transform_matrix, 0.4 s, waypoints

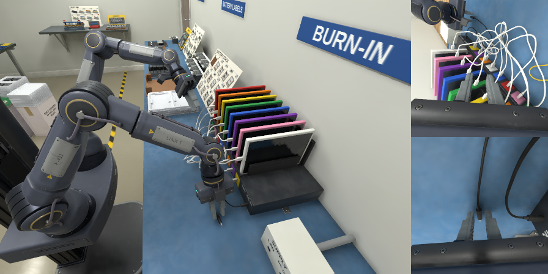R 555 -293 27, 6 -37 -93, 99 16 0, 19. L 560 73 212, 30 -73 -62, -24 57 -79, 24. Base. Camera 432 -585 607, 20 74 -64, 97 -24 1
right matrix: -0.144 0.988 0.059 0.555 0.917 0.156 -0.368 -0.293 -0.372 0.001 -0.928 0.027; gripper: 0.019
left matrix: -0.923 -0.240 0.301 0.560 -0.385 0.567 -0.728 0.073 0.005 -0.788 -0.615 0.212; gripper: 0.024
base: 0.000 0.000 0.000

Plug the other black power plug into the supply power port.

right matrix: -0.144 0.988 0.060 0.555 0.917 0.156 -0.368 -0.299 -0.372 0.002 -0.928 0.017
left matrix: -0.923 -0.240 0.301 0.560 -0.385 0.567 -0.729 0.073 0.005 -0.788 -0.615 0.213
